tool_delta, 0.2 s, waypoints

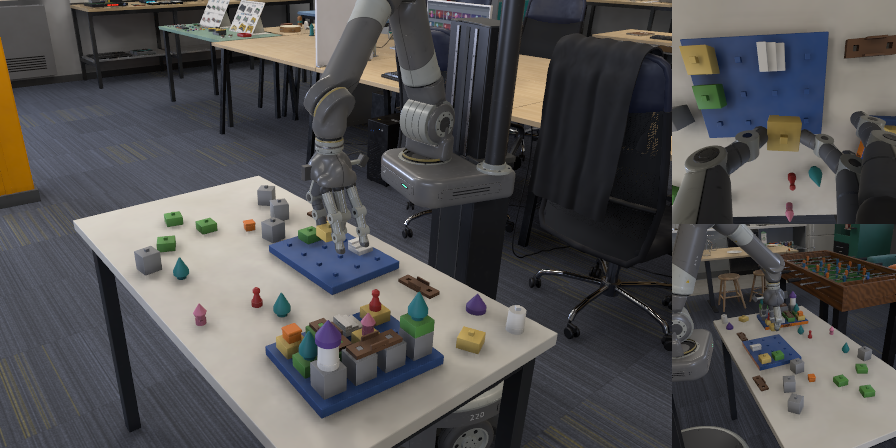R -15 560 1210, -1 100 0, 53 0 -85, 38, tips 0 -32 176, 30 95 176, 0 29 178, -30 95 176. Base. Camera 684, 0 42 91, 100 0 0

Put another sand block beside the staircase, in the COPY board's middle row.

R529488508500501499486t500512497i500500500m500483495r500500500 B500500500
